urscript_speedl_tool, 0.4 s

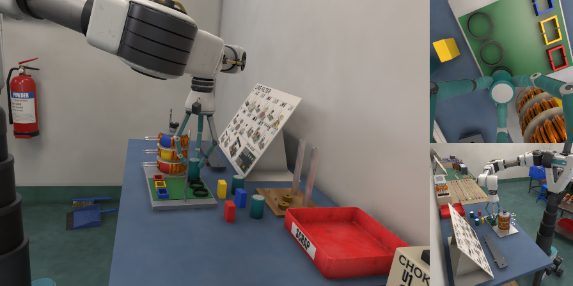R -30 303 862, -2 100 1, -82 -3 57, 28, tips 0 -19 199, 17 11 200, -18 12 200. Base. Camera 373, 2 27 96, 100 -9 0

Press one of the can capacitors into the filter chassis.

speedl(in_tool([0.002, 0.003, 0.024, 0.00, 0.00, 0.00]), a=5)
rq_move(236)
set_thumb([0.000, 0.000, 0.000])
set_index([0.000, 0.000, 0.000])
set_middle([0.000, 0.000, 0.000])
set_base([0.000, 0.000, 0.000])
